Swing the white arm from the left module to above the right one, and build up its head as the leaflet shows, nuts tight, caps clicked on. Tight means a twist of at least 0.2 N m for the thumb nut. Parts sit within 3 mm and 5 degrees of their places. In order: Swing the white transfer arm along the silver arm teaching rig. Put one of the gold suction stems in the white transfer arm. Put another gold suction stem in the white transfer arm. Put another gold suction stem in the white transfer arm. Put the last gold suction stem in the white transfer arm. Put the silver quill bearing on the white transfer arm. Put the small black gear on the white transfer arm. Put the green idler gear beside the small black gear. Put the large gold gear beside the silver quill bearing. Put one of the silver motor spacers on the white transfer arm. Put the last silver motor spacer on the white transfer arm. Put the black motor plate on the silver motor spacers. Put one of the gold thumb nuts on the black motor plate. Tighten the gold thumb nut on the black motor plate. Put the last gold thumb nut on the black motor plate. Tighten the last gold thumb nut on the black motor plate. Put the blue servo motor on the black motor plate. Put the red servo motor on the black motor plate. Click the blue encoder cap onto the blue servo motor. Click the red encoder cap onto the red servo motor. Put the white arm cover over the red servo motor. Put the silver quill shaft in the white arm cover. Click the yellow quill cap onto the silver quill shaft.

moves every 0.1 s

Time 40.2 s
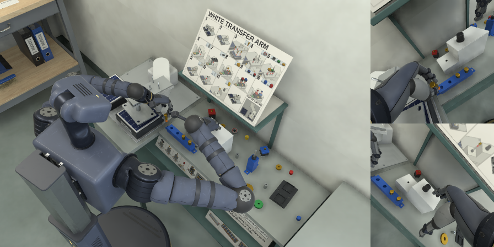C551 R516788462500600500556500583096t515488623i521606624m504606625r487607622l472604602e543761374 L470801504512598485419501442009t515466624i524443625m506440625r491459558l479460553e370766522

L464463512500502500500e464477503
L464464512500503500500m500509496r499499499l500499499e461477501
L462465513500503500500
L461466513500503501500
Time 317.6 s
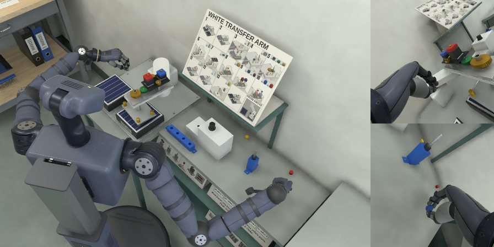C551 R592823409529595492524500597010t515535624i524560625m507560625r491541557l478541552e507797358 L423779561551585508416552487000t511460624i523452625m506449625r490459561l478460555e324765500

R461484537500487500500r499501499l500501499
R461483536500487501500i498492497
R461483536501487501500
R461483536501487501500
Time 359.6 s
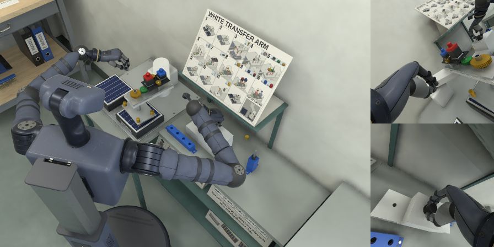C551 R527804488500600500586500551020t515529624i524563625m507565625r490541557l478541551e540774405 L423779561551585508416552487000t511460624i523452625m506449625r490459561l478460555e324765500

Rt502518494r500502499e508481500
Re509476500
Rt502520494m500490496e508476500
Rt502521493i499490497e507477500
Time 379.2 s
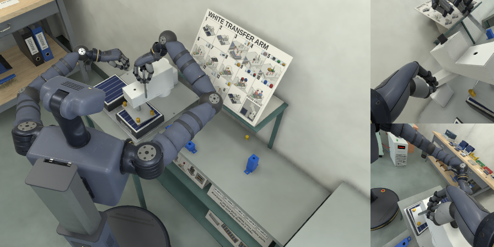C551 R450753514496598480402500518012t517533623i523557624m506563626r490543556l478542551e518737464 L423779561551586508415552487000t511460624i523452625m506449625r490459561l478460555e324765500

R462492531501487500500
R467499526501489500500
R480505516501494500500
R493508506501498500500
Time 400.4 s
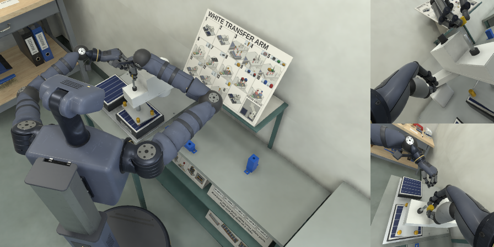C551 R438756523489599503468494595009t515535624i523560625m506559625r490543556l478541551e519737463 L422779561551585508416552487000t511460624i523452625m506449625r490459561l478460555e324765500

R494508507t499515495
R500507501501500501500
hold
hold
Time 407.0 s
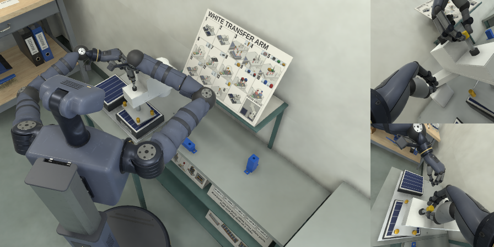C551 R436764525500600500466500594013t515532625i524560625m506560626r490540566l478539559e515737467 L423779561551585508416552487000t511460624i523452625m506449625r490459561l478460555e324765500

R500494500i500495500
Rt501509498i499499499m500496499
Rt501516496i499498498m500493498r500500497l501500497
R500498500t501514496
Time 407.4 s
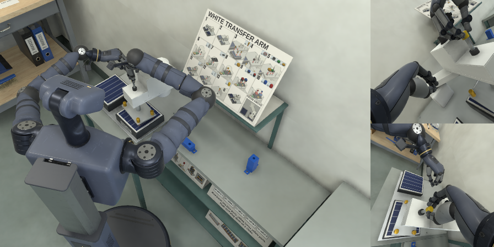C551 R436763525500600500466500594011t515533624i524558625m506560626r490540565l479539559e514736467 L422779561551585508416552487000t511460624i523452625m506449625r490459561l478460555e324765500

Rt501513496i499496498m500492497r500500497
Rt501513496i499494498m500491496r500500497l501500498
Rt500515495m499490495l501501498
Rt501517494i498493498m499489495r500500497l500500498
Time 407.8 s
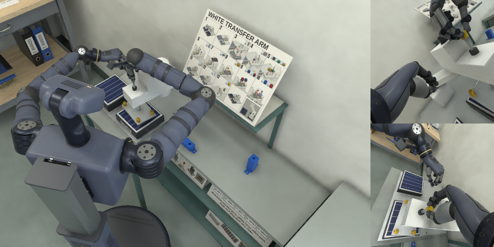C551 R436762526500600500466500594010t516534624i524558625m506560626r490540561l479540555e514736468 L423779561551585508416552487000t511460624i523452625m506449625r490459561l478460555e324765500

R500500499t501520492i498492497m499488494r500500497l500500498
Rt503531486i497487494m499483491l500500498
R500501500t502525490i498489496m499486494
Rt500508498i499497499m500495498r500500501l500500501
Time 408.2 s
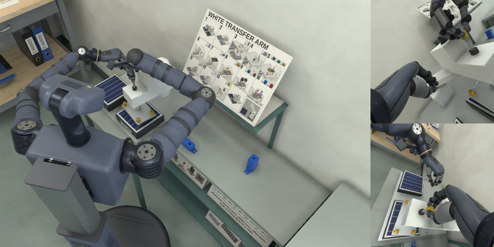C551 R436763525500600500466500594008t516535624i523557624m504559625r490540559l479540553e514736467 L422779561551585508416552487000t511460624i523452625m506449625r490459561l478460555e324765500

Rt500498500i500501500m501501500
Rt500497500i500503500m501503500
R500499500t500497500i500504500m501504500
R500492500t500497500i500504500m500504500
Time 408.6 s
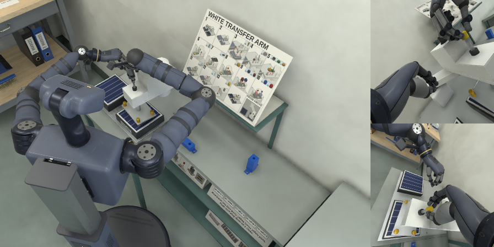C551 R436763526500600500466500594015t516532624i523560625m506562625r490540560l479540554e514736468 L423779561551585508416552487000t511460624i523452625m506449625r490459561l478460555e324765500

R500487499t499505500i500497501m501495500r500501506l500499506
R500490499i500497501m501495500
Ri500496500m500494500
Rt500505500i500494500m500494500
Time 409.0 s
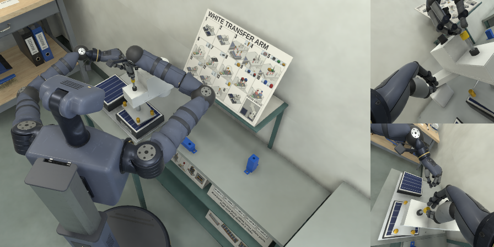C551 R436759525500600500466500594008t515536624i523558626m507559626r490540566l478539560e514735468 L422779561551585508416552487000t511460624i523452625m506449625r490459561l478460555e324765500

Rt500504500m500494500
R500503500t500504500i500494500m500494500
R499506500t500505500i500496500
R500508500t501512496i499492498m499493497r500500499l501501499
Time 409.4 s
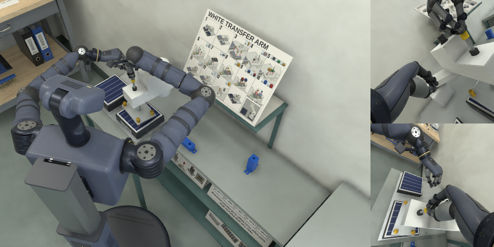C551 R436760526500600500466500594000t515541625i524552626m506551626r490541566l478539560e514735468 L422779561551585508416552487000t511460624i523452625m506449625r490459561l478460555e324765500

R500509499t503525489i497486494m499488493r500500497l501500497
R501511499t503528486i496485493m499487493l501500497
R500513500t502521491i496490496m499491496r500500497
R500516501t501514494i496495498m498494498r500500497l500500497
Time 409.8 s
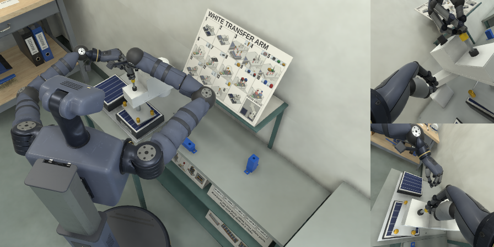C551 R436761525500600501466499594000t515544623i525547624m506548624r491540563l479539557e514736468 L423779560551585508416552487000t511460624i523452625m506449625r490459561l478460555e324765500

R500518502t501508497i497498499m500497499
Rt501505498i499498499m499499500r499501499l500501499
hold
R501513502r500500501l500501501
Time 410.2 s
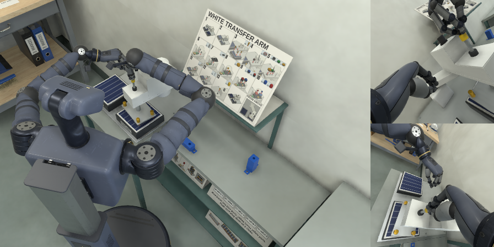C551 R436761525500600501466498594000t514542623i523548625m506548623r490541561l479540555e514736468 L422779560551585509416552487000t511460624i523452625m506449625r490459561l478460555e324765500

R501507502l500500501
R501502502r500500501
R501497501i500501500
R501497500t501502499i501506501m501504501r500500502l500500501
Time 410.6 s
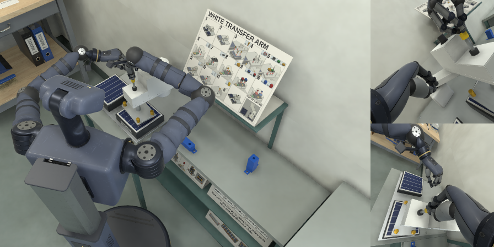C551 R436760525500600500466500594000t514542624i523548625m505549624r490541562l478540556e514736468 L422779561551585508416552487000t511460624i523452625m506449625r490459561l478460555e324765500

Rt501493500i501511501m501512501l500500502
R500499500t501486500i501515500m501516501r500499503l501499503
Rt500486501i500514500m500514501r500500502
Ri500510500r500500502
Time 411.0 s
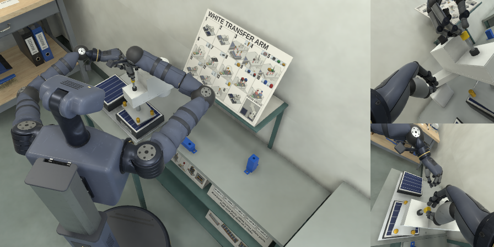C551 R436760525500600500466500594017t515531624i524562625m507564625r490540565l479539559e514735468 L422779561551585508416552487000t511460624i523452625m506449625r490459561l478460555e324765500

R500501500l500500501
R500504499
R500508499
R500510500
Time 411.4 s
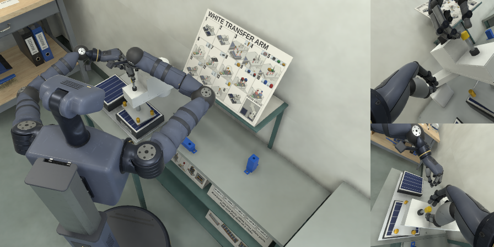C551 R436761525500600500466500594024t515527624i524566626m506567625r490540566l479539560e514736468 L422779561551585508416552487000t511460624i523452625m506449625r490459561l478460555e324765500

R500510500
R500506500
hold
R500500500
hold
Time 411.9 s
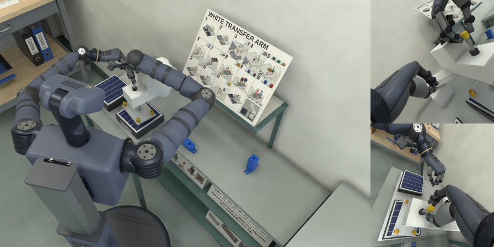C551 R436764525500600500466500594024t515527624i524566626m506567625r490540566l479539560e514738468 L423779561551585508416552487000t511460624i523452625m506449625r490459561l478460555e324765500

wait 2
Rt500506500i500494500m500495500
hold
Rt500506500i500494500m500495500
Rt500505500i500493500m500495500
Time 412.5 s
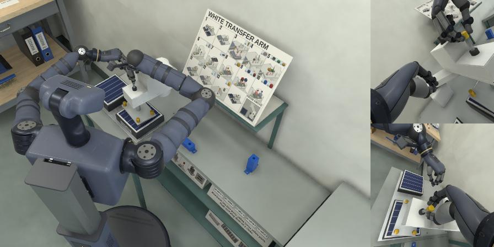C551 R436764525500600500466500594014t515532625i524561626m506562625r490540566l479539560e514738468 L423779561551585508416552487000t511460624i523452625m506449625r490459561l478460555e324765500

Rt500499500i500494500m500495500
Rt500502499i500498499m500499499
R500497500t501510497i499497498m500498498r500500499l500500499
R500494499t502517494i499495497m500496497r500500497l501500497
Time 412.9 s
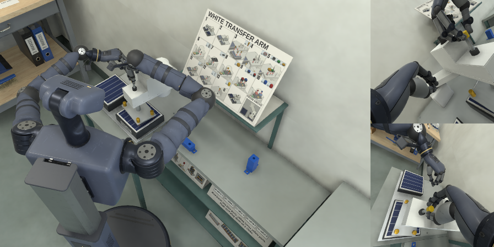C551 R436764525500600500466500594011t515532624i524558626m506560625r490540566l479539560e514738468 L423779561551585508416552487000t511460624i523452625m506449625r490459561l478460555e324765500

R500494499t502519494i498492497m500492497
Rt502516495r500500497l501501497
Rt501515495i498491497r500500497l501500497
Rm499492496
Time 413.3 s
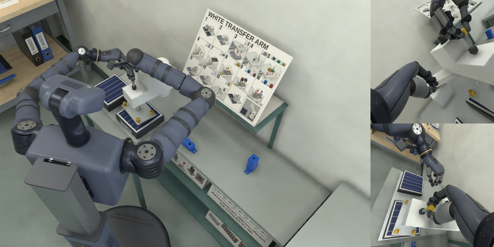C551 R436763525500600500466500594009t515535624i524558625m507560625r490540562l479539556e514737468 L423779561551585508416552487000t511460624i523452625m506449625r490459561l478460555e324765500

Rr500500497l500500498 L498499500m500502499
R500502500 L489496499t499510503i502487504m501489503r500500501l500501501
R500504500r500501497l500500498 L479492498t498534502i504464504m501469504r500500502l501501502
R500504499 L473489498t500549498i503451500m501451500l500501504
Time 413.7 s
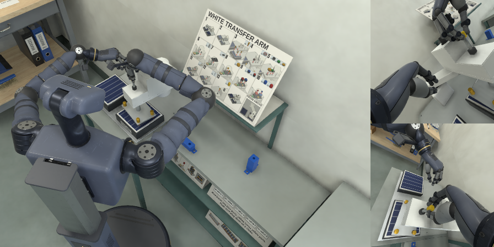C551 R436764525500600500466500594008t515535624i524557625m506560625r491540559l479539553e514738468 L418778561551585508416552487021t510472627i526436629m507436628r490459562l479461556e321764499

R500503499t501512496i498494498m500494498l500501499e501498499 L471489498t502540495i500460496m499462498r500500502l501501503
R501502500t500504499i499498499m500498499r500500501l500500501 L472488498t503523496i497474495m499475496r500500502l500500502
Rt500499500i500501500m500501500 L472488498r500500502
Rt500498500i500502500m500502500r500499501 L472489498t502502500r500500502
